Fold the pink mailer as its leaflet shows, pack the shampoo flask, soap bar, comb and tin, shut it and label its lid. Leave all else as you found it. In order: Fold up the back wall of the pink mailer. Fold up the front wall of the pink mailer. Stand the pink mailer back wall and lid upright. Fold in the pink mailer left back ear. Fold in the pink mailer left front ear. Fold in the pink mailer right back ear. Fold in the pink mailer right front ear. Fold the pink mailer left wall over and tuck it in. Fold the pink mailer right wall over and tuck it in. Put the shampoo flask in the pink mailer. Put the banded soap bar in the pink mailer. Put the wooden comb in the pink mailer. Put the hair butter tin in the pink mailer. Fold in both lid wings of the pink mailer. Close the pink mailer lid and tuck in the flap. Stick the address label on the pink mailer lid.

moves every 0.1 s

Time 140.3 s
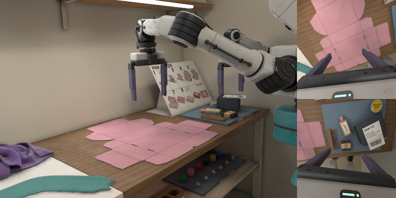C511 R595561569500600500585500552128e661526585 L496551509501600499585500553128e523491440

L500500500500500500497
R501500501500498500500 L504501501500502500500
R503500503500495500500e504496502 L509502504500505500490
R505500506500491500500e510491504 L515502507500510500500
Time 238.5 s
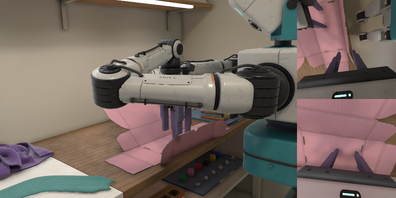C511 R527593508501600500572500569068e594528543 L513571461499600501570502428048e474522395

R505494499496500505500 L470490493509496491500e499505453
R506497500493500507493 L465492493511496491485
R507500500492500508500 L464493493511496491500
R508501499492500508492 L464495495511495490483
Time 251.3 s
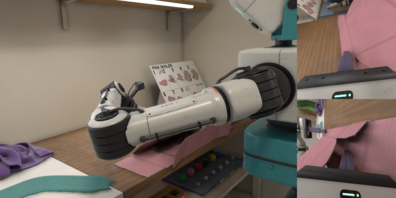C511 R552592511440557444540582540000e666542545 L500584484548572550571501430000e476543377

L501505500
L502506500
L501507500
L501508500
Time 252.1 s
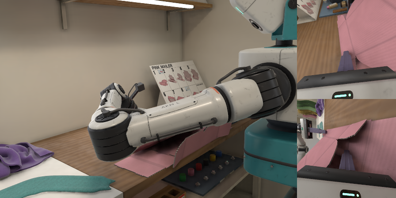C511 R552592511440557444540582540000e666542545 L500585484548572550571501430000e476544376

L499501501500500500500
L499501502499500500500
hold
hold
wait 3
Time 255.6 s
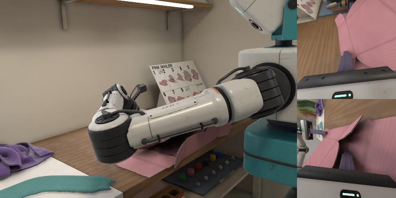C511 R552592511440557444541582540000e666542545 L501585483548572551572502430000e477544374

L501502501501502496500
L499499501503501495500
L497497502504501494500
L496495503504502493500
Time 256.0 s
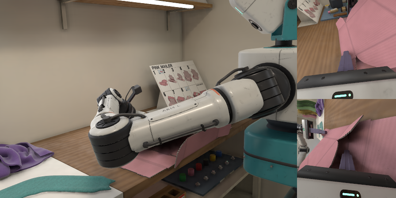C511 R552592511440557444541582540000e666542545 L501584483553565554571500429000e477546374

L494494505506504492500
L491493506508505492500
L489495506507505493500
L488497506505504495500
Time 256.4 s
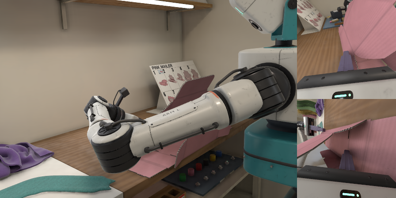C511 R552592511440557444541582540000e666542545 L497581485564553555565499424000e478550377

L487499505503503497500
L486500504502502498500
L484502501500500499500
L483504499499498501500
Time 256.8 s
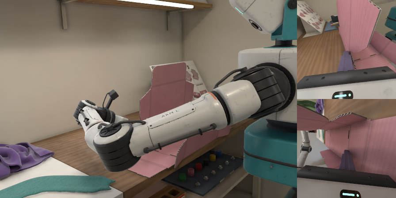C511 R552592511440557444541582540000e666542545 L492581486568548555563500422000e478552382

L482505497499498502500e498495499
L482506496498497502500
L481507496495495504500
L480508495493492507500
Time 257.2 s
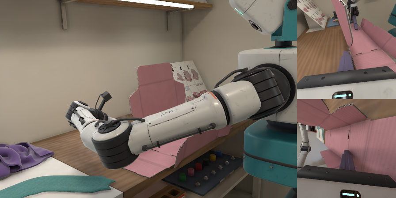C511 R552592511440557444541582540000e666543545 L483583484563553556567499426000e477549381

L480508495492491508500
L481508494491491508500
L484507495493493507500
L488505496495495505500
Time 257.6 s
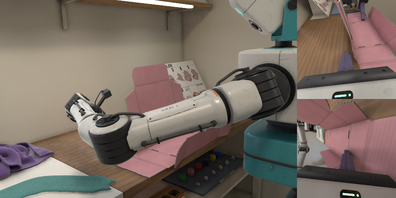C511 R552592511440557444541582540000e666543545 L475586481549566557576500435000e476545377

L494503499497497502500
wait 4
L500501501
hold
L500502501
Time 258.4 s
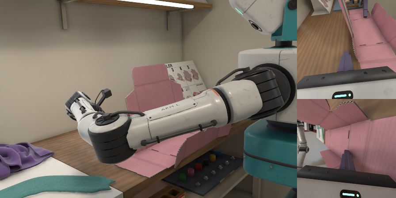C511 R552592511440557444541582540000e666543545 L474587481546569556578499437000e476545376

hold
hold
hold
L502500499
L504500497
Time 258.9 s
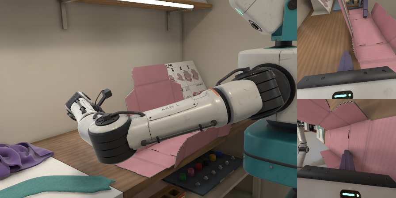C511 R552592511440557444541582540000e666543545 L475587481546569556578499437000e476545376

L507501494499500501500
L509501493
L510501492
L510501492499500500500e502495488
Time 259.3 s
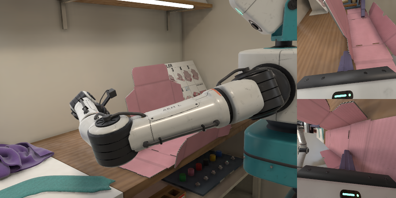C511 R552592511440557444541582540000e666543545 L478587477545570556578500437000e477544371

L510501492
L510500492499500501500
L510500492498498501500
L510499493498497501500
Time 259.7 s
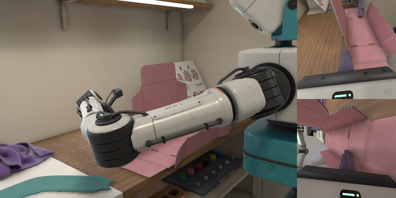C511 R552592511440557444541582540000e666542545 L483587474543571555579500439000e478542366

L512499494498497501500
L512499495498497501500
L513499497498497501500
L513499499498498501500
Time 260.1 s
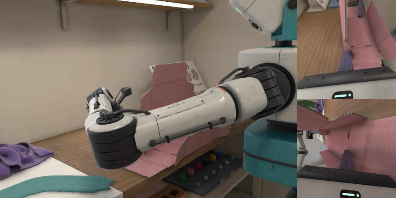C511 R552592511440557444541582540000e666542545 L488586471538574556582500443000e479540361

L513498501497498501500
L512498503497498501500
L512498505498498501500
L512497506498498501500
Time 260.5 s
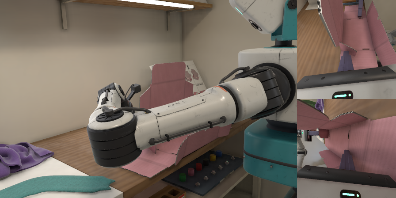C511 R552592511440557444541582540000e666542545 L493585472534576555584500446000e479539361

L512497508
L511498510499500500500
L509498511
L507498512
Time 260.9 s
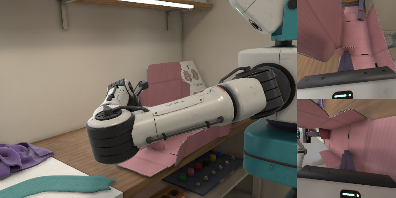C511 R552592511440557444541582540000e666542545 L497584475533578554585500447000e478540365

L506499513
L505500514
L504500514
L504501514e497498514
